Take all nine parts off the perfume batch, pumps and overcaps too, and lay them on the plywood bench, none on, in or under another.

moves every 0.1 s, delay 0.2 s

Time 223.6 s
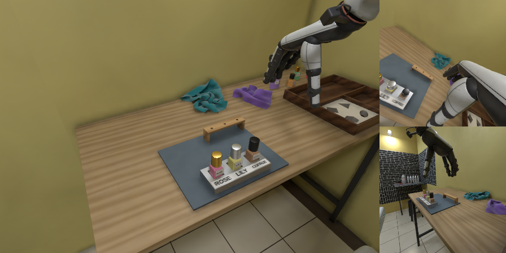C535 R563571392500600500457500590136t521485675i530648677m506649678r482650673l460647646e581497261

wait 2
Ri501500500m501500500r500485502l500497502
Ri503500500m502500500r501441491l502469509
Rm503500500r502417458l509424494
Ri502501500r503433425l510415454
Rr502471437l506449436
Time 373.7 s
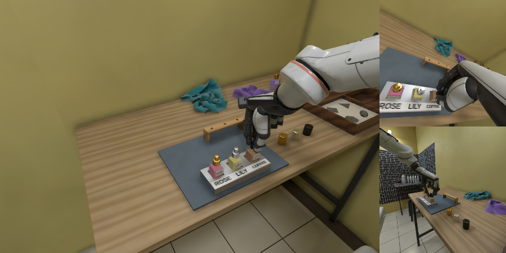C535 R542607378500600499489500599009t522548677i534581678m509576678r486561579l469559572e589497261

R501499500500485501500
R502499500500485501500
R501499500500485500500
R501499500500485500500
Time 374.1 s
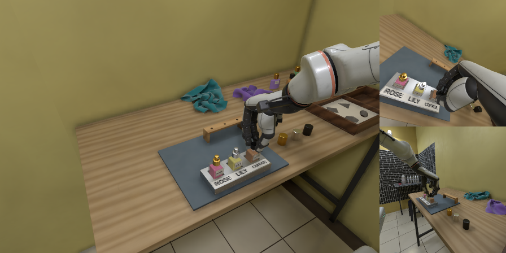C535 R542607378499600500466500594009t522548677i534581678m509575678r486561579l469559572e588497259

R501499500500484501500
R500499500499483501500
R500499500499483501500
R500499501499483501500
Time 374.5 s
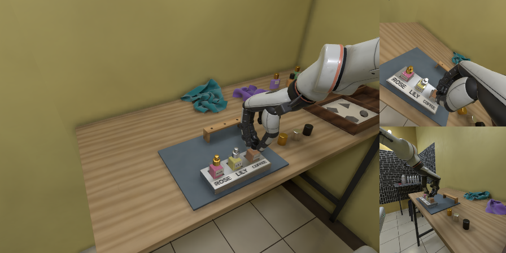C535 R542607378500600500445500583009t522548677i534581678m509575678r486561579l469559572e585497261

R500499501499483501500
R500499501500484501500
R501499500500484501500
R501499500500484500500
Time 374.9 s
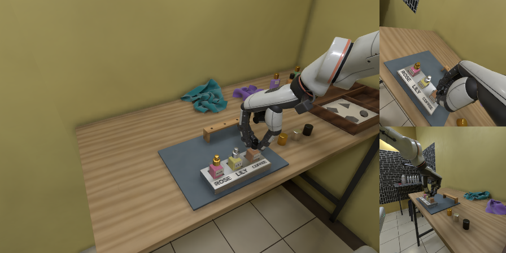C535 R542607378499600500425500566009t522548677i534581678m509575678r486561579l469559572e583496267

R501500500499483500500
R501500501499483500500
R501499501499483500500
R501499500499484500500t500518494i497487495m500494497
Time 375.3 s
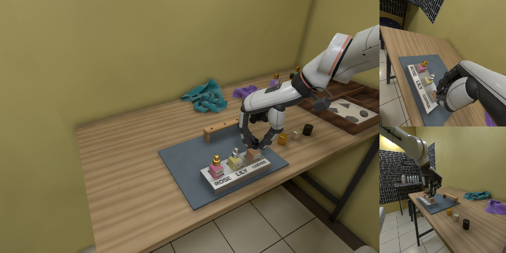C535 R542607378499600500411499545009t522548677i534581678m509575678r486561579l469559572e582495274

R500499500499484500500
R500499500499484500500
R500500500499483500500
R500500500500483500500
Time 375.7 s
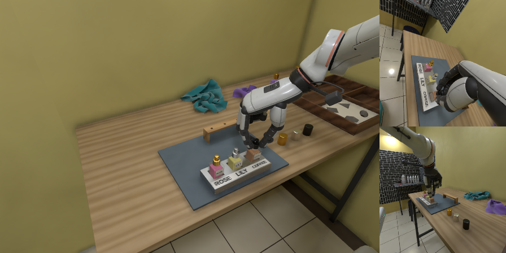C535 R542606378500600500402500522009t521548677i534581678m509575678r486561579l469559572e581496282

R500500500500484500500
R501499500499484500500
R501499500499483500500
R500499500499483500500
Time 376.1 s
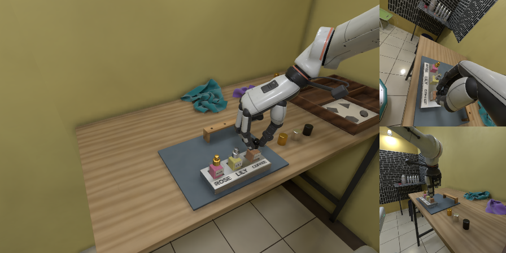C535 R542607378499600501400499496009t521548677i534580678m509575678r486561579l469559572e581496290

R500500499499484499500
R500500499499484499500
R500499500500483500500
R500499500500484500500
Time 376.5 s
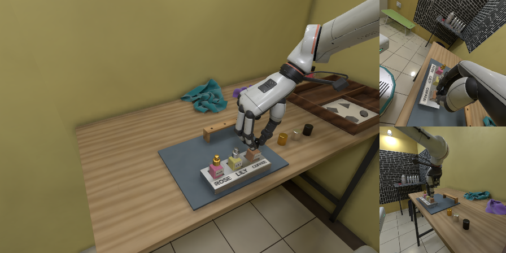C535 R542606378500600500404500471009t521548677i534580678m509575678r486561579l469559572e580498298

R500499500499484500500
R500499500499486499500
R500499500499490499500
R500499499500494500500m500495498
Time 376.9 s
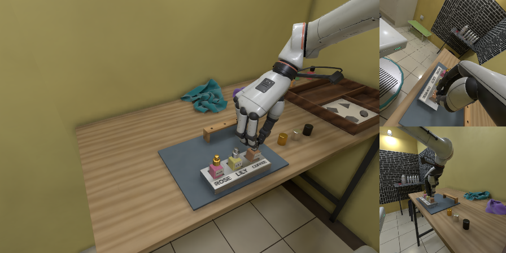C535 R542606378499600500414499448009t521548677i534580678m509575678r486561579l469559572e579500305

hold
hold
hold
hold
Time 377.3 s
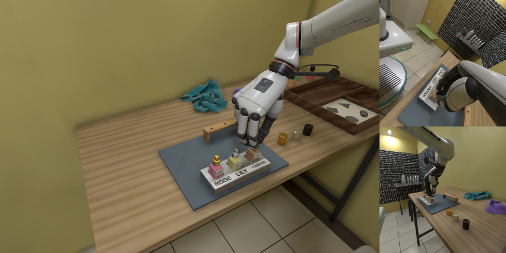C535 R542606378499600500418499442009t521548677i534581678m509576678r486561579l469559572e578501307

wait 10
Rt502518494
hold
hold
hold
R500501499
R500502499
R500502499
hold
hold
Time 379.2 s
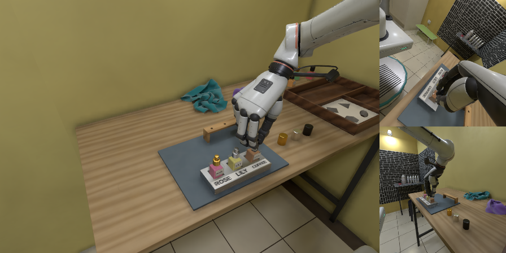C535 R542607378499600500418499442009t521548676i534581678m509576678r486561579l469559572e578501307

R501499499t502514496i497490496m499496498
Rt501505499i499497499m500499499
Rt500499500i500501500m500501500
Rt500499500
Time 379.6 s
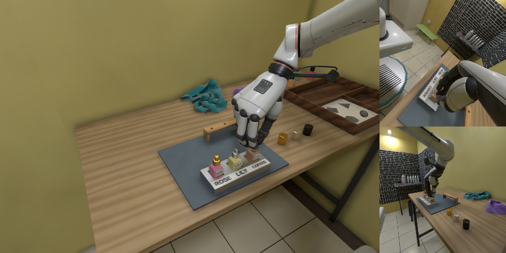C535 R542607378499600500418499442009t521548676i534581678m509576678r486561579l469559572e578501307

Rt500498500i500501500m500502500
Rt500498500i500502500m500503500
Rt500495500i500506500m500508500r500499502l500499502
Rt500494500i500508500m500515500l500500504
